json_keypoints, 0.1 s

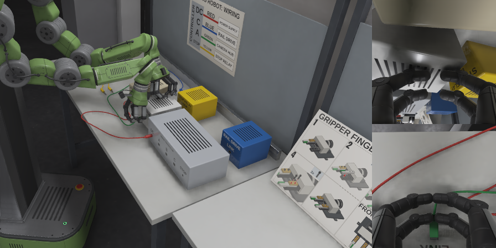R 477 -24 843, -20 -17 -96, -59 81 -2, 0, tips 18 -8 130, 18 5 130, -18 8 131, -18 -9 131. L 616 85 906, 41 -32 -85, 65 76 2, 13, tips 18 16 127, 18 -13 126, -18 -17 130, -18 17 130. Base. Camera 704 -1273 1726, 0 82 -57, 100 4 7
{"right": {"points": [501.2, -3.8, 958.8, 482.6, -31.9, 843.2, 470.9, -15.7, 842.8], "thumb": [18.4, -7.9, 129.8], "index": [18.4, 5.1, 130.1], "middle": [-18.4, 8.3, 130.7], "ring": [-18.4, -9.5, 130.8]}, "left": {"points": [566.6, 123.6, 1007.8, 626.6, 97.1, 905.9, 605.3, 72.1, 905.2], "thumb": [18.4, 16.0, 126.6], "index": [18.4, -12.8, 125.6], "middle": [-18.4, -17.1, 130.1], "ring": [-18.4, 17.4, 130.2]}, "base": [0.0, 0.0, 0.000]}

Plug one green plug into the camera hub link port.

{"right": {"points": [507.8, 1.8, 960.7, 489.7, -26.1, 844.9, 477.6, -9.5, 844.6], "thumb": [18.4, -6.3, 129.4], "index": [18.4, 2.9, 128.7], "middle": [-18.4, 5.0, 128.7], "ring": [-18.4, -6.0, 129.0]}, "left": {"points": [564.3, 125.4, 989.1, 624.8, 100.0, 886.8, 599.5, 70.3, 886.6], "thumb": [18.4, 17.2, 130.2], "index": [18.4, -16.3, 130.2], "middle": [-18.4, -16.7, 130.3], "ring": [-18.4, 17.2, 130.1]}, "base": [0.1, 0.0, 0.000]}
